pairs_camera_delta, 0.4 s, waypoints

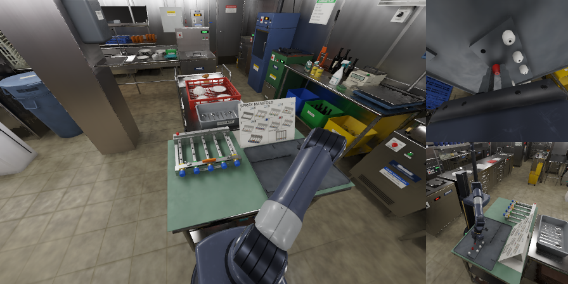R 616 123 859, 34 69 64, 4 -69 72, 17. Base. Camera 722, 0 -72 -69

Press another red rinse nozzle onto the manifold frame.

position x=-26 y=-46 z=-31 rotation rx=+0.0 ry=-2.5 rz=-2.3 grip=-17 | base forward=+0 left=+0 turn_left=+0.0
